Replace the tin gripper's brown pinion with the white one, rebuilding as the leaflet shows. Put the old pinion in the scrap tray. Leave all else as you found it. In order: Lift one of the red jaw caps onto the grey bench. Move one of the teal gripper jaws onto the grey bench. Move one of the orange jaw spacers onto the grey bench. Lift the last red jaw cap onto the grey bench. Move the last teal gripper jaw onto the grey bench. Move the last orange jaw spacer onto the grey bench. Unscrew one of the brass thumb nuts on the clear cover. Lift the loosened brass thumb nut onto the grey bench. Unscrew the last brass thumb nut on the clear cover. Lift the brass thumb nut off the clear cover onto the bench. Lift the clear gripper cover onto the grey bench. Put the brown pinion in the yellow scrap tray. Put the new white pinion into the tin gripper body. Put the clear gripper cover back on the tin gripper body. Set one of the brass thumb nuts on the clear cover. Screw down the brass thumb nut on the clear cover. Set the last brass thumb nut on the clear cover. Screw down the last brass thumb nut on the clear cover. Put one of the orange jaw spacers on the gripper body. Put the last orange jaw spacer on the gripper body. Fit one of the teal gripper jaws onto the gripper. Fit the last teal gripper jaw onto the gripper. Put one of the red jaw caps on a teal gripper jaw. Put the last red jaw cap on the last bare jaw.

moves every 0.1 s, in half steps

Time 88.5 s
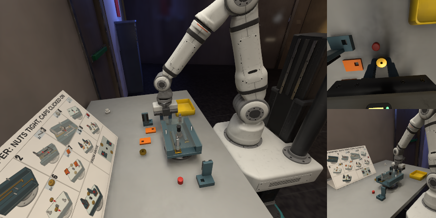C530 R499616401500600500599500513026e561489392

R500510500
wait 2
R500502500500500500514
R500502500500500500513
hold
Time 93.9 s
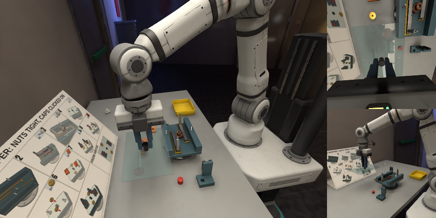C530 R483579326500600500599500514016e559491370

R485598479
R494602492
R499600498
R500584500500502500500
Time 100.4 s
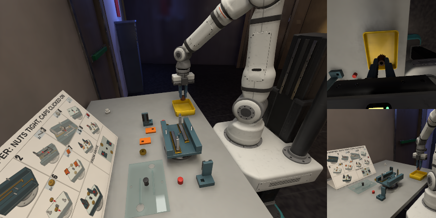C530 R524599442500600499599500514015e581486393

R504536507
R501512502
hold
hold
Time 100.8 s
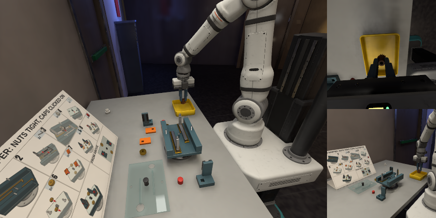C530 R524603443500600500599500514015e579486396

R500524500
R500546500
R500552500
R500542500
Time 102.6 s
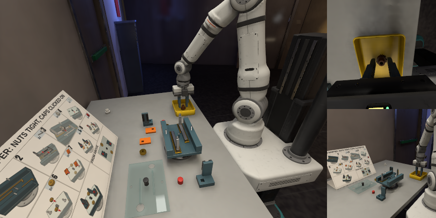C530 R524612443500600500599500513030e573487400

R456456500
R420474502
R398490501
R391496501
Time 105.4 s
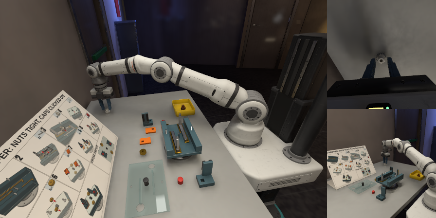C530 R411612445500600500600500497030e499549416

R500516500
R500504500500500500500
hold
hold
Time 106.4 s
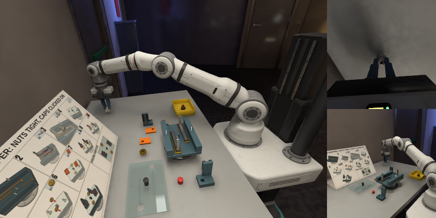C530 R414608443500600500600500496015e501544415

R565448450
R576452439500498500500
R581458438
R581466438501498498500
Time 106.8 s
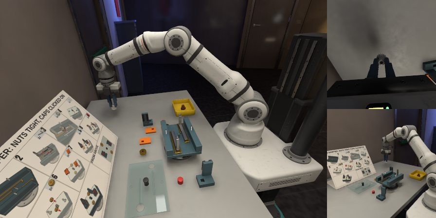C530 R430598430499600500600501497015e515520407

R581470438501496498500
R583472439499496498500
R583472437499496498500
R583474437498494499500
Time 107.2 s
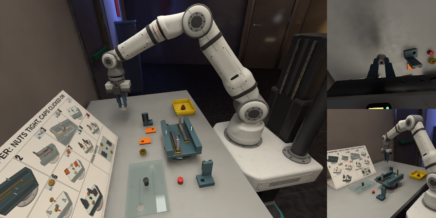C530 R447593416500600500600500501015e531504399

R581476436500494500500
R583478437501494498500
R584480435499494498500
R584482435498494499500
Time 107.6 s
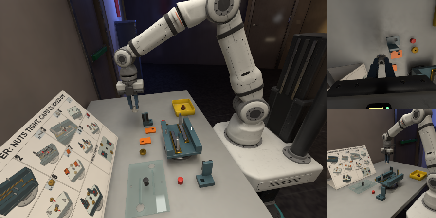C530 R465588402499600500600501505015e547494392

R583484437500496500500
R584486435501496498500
R582488434499494498500
R584488435499494498500
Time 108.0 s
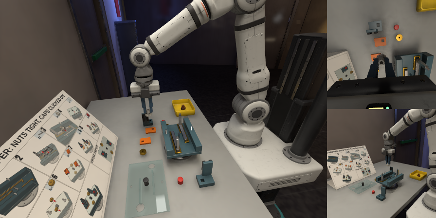C530 R483586387500600500600500509015e564488388

R584490435498496499500
R584494435498496499500
R584498435501496498500
R581510436501496498500
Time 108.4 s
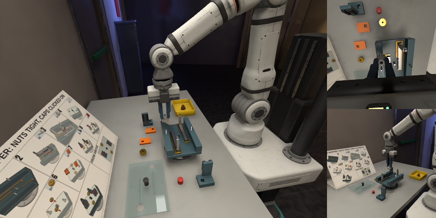C530 R501585373500600501599500512015e581486387

R576524441
R555534456498498499500
R533532472
R515520486
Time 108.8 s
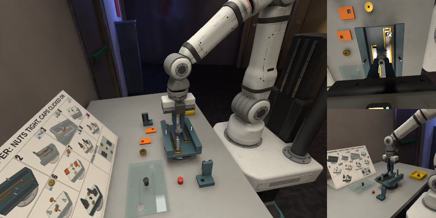C530 R511592365500600500599500513015e587486387

hold
hold
hold
hold
R500510500
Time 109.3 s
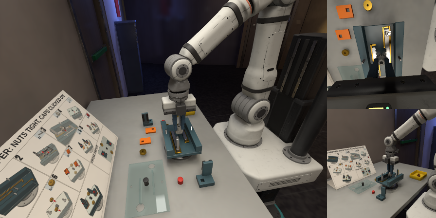C530 R511592365500600500599500513015e587486387

R500520500
R500524500
R499524502
R499522502
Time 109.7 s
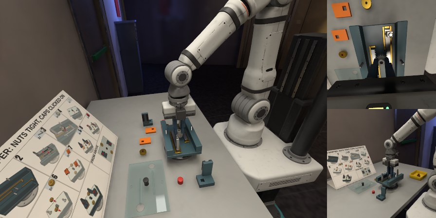C530 R511597365500600500599500513015e584486386

R500518500
hold
hold
R500502500500500500515
hold
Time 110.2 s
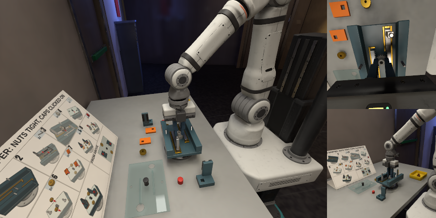C530 R511599365500600500599500513015e583486386

hold
hold
hold
hold
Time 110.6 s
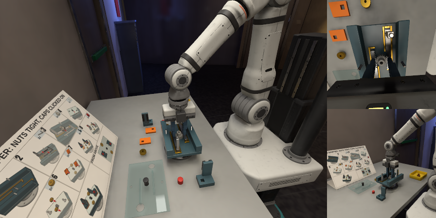C530 R511599365500600500599500513030e582486386

R499468498
R496436493
R483420474
R466424452
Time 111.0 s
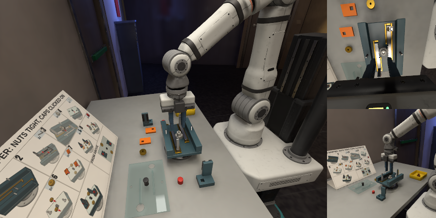C530 R508586361499600500599501513030e587486387

R450452429
R441482416
R435508408
R435524408
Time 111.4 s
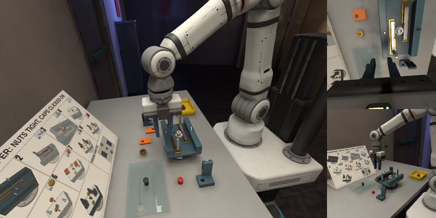C530 R495583343500600500599500513030e574487381

R439540411
R443554417
R451570427
R459580442500502500500
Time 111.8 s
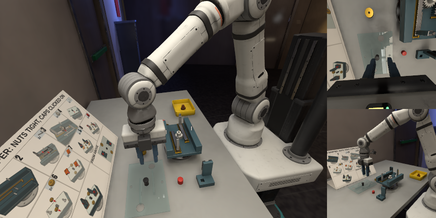C530 R484595327500600500599500513030e556492369

R473576463
R487560481
R497534495498500501500
hold
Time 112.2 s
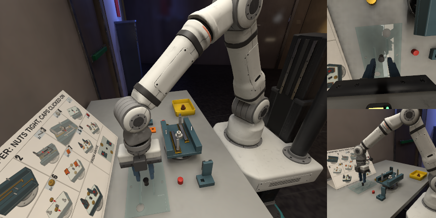C530 R481605323500600500599500513030e548497363

hold
R500500500
R500502500
R500512500
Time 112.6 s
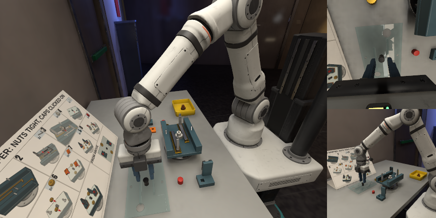C530 R481606323500600500599500513030e548497363

R500520500
R500524500
R500520500
hold
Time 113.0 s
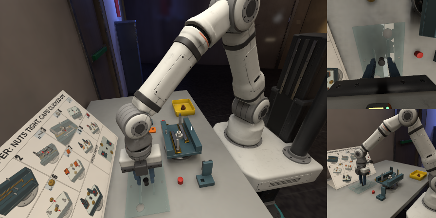C530 R481610323500600500599500513030e546498362

R500504500
R500500500500500500469
hold
hold
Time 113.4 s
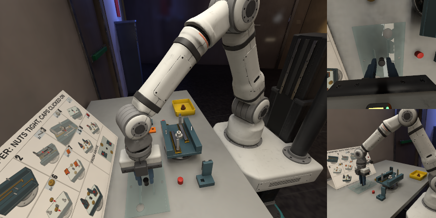C530 R481610323500600500599500513020e546499362

hold
hold
hold
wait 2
R500474500
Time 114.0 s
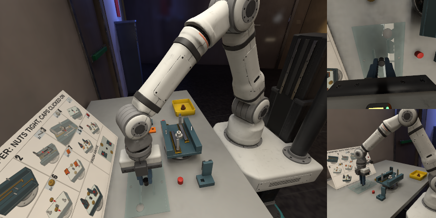C530 R481610323500600500599500513016e546499362

R501444502
R505416506
R506402508
R512398516
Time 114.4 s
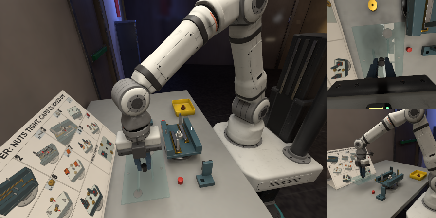C530 R482592325500600500599500513016e552494366

R519404528
R530418546
R541434560
R551456574500498500500
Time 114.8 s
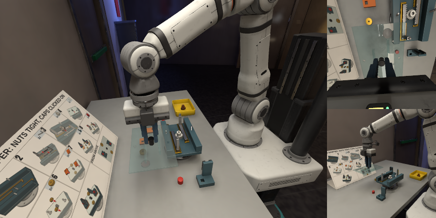C530 R489576335500600500599500513016e565489375

R555474581
R559490584
R559498584
R558504586
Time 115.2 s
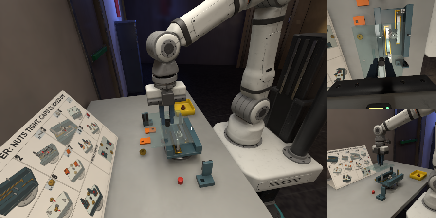C530 R502574353500600499599500513016e581486385

R555508581
R544512563
R531512543
R514508523
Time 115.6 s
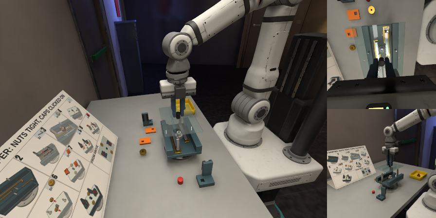C530 R511577365500600500599500513016e594486389

hold
R500500500
hold
R500502500
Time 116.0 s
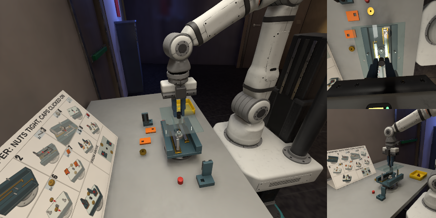C530 R511577365500600500599500513016e594486389

R500518500
R500534500
R500538500
R500532500
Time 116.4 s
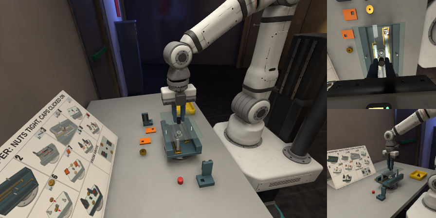C530 R511584365500600500599500513016e592486389

R500518500
hold
hold
R500508500
R500518500
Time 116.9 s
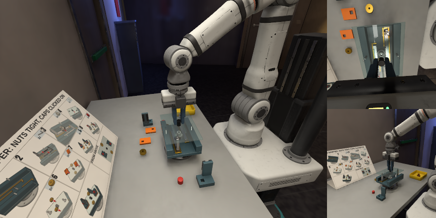C530 R511586365500600500599500513016e590486388

R500524500
R500526500
R500522500
R500516500
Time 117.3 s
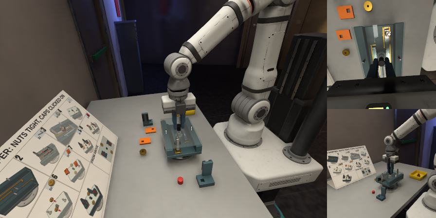C530 R511591365500600500599500513016e587486387

hold
R502502501
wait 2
R500502500500500500515
hold
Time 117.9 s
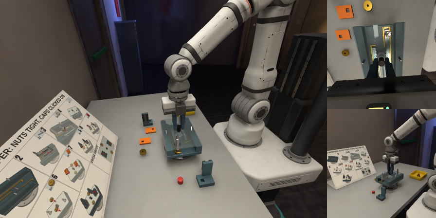C530 R511592365500600500599500513016e587486387

hold
R500502500
hold
hold
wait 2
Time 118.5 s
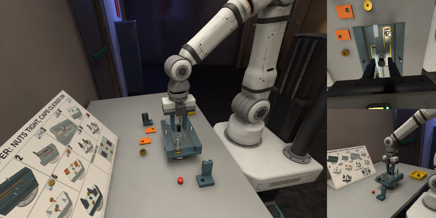C530 R511593365500600500599500513031e587486387

R499474502
R498448508500500500507
R490440535
R477452564
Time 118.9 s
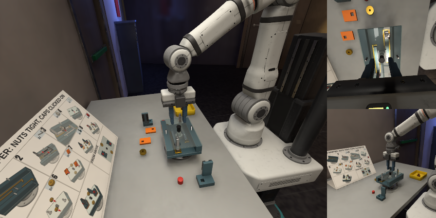C530 R510584368500600500599500514038e591486388

R467474584
R464498594
R466524594
R467542590
